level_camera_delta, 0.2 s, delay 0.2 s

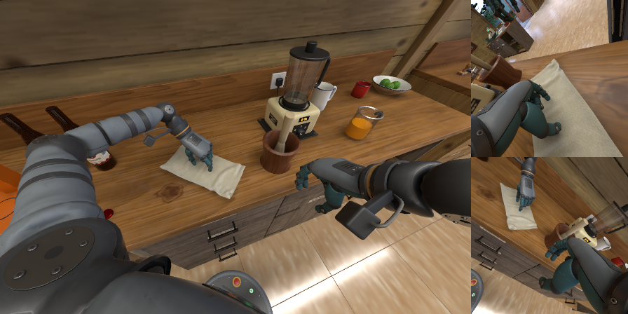R 170 326 164, 0 100 0, -34 0 94, 44, tips 15 17 124, 24 76 126, 6 76 125, -10 40 66, -21 39 60. L -128 474 360, 0 100 0, -90 0 43, 35, tips 15 -12 124, 15 -82 125, 7 -44 75, -10 -40 66, -21 -39 59. Camera 489, 0 76 65, 100 0 0

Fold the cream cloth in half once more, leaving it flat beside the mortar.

R500500500500500500501t500499500i500500500m500500500r500500499l500500500 L500501501501500501491t500494500i500505500m500500500r500500499l500500500
